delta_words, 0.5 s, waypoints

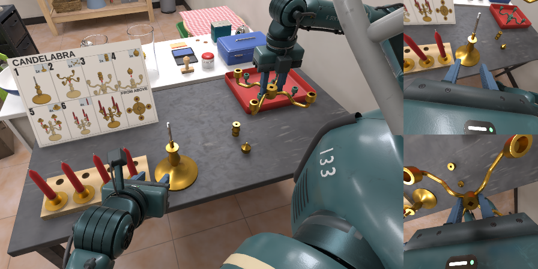R 179 402 567, 0 100 0, 99 0 17, 35. L -118 449 312, 12 58 81, 99 0 -14, 44. Base. Camera 635, -2 71 70, 100 3 0

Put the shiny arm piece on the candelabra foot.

R left 97 up 37 near 35 cw 6 close 35 L right 0 tipaway 0
